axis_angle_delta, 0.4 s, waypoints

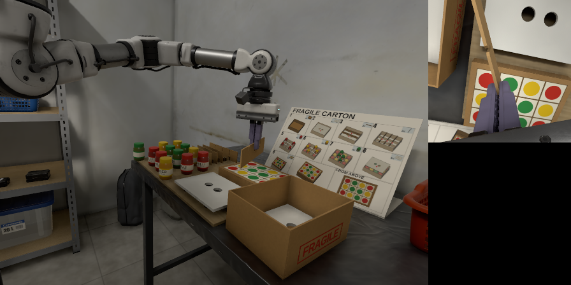R 755 -124 163, 0 0 -100, -44 90 0, 2. Base. Camera 300 -546 302, 58 79 -22, 81 -58 6

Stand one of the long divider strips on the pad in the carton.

position: -5.7 -14.7 -1.2; rotation: 0.00 0.01 -1.00 27.9; gripper: 0.0
